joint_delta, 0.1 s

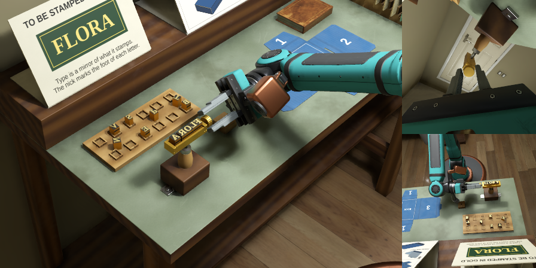R joints 24 -4 126 87 94 -168, 586 5 126, 34 94 0, -65 23 -72, 29. Base. Camera 218 947 1059, 27 -67 -69, -91 -41 3

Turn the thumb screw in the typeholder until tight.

R499500500501500606489 B500500500
